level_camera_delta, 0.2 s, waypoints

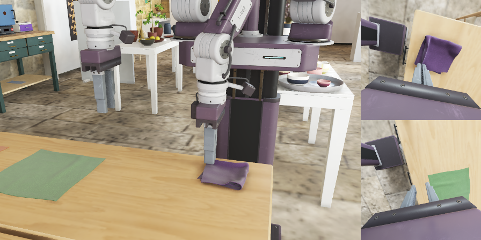R -188 244 777, 0 100 0, -27 0 -96, 30. L 69 354 703, 0 100 0, -29 0 -96, 3. Camera 376, 0 34 94, 100 1 0

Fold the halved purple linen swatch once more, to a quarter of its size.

R500500500 L502496504500505500502
